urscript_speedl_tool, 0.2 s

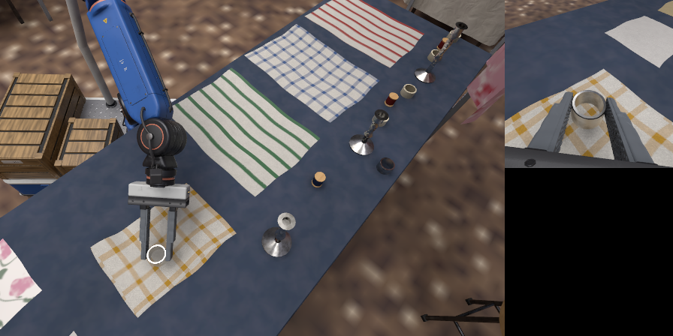R -173 737 182, -3 56 -83, -100 1 4, 45. Camera 791, 6 87 50, 100 -7 0

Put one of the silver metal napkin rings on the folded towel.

speedl(in_tool([-0.055, 0.038, 0.066, 0.00, 0.00, 0.00]), a=5)
rq_move(185)
